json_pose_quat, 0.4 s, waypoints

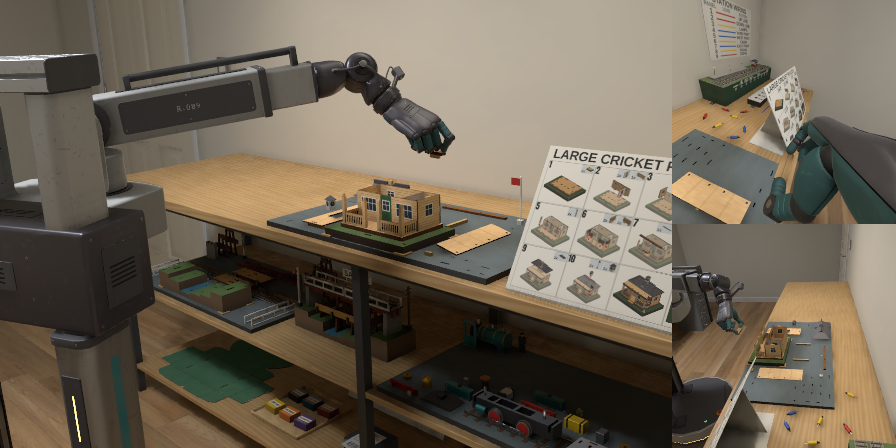R 448 -574 250, 40 -19 -90, -39 -92 2, 16, tips 17 22 105, 17 73 105, 7 33 77, -8 29 70, -17 31 62. Base. Camera -1060 -1054 550, 87 41 -27, 42 -91 -5
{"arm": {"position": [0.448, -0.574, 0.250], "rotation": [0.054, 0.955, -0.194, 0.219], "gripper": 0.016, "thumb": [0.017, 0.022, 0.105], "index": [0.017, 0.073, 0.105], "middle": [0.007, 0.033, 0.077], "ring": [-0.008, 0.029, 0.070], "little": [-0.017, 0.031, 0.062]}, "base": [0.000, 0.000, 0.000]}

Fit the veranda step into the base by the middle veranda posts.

{"arm": {"position": [0.485, -0.482, 0.258], "rotation": [0.058, 0.957, -0.188, 0.213], "gripper": 0.001, "thumb": [0.017, 0.026, 0.104], "index": [0.018, 0.069, 0.103], "middle": [0.007, 0.033, 0.076], "ring": [-0.008, 0.029, 0.067]}}
